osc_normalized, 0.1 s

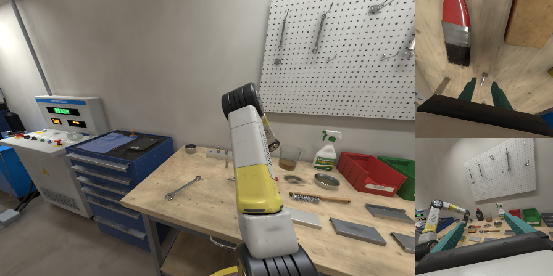R 455 -268 439, 34 94 -7, 94 -34 -2, 110. L 352 594 46, -39 36 -85, -67 -74 0, 41. Camera -95 83 540, 42 83 -37, 89 -45 0

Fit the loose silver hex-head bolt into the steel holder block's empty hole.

[0.000, 0.000, 0.000, 0.000, 0.000, 0.000, -1.00, -0.006, 0.002, -0.038, 0.006, 0.014, -0.027, 0.25]
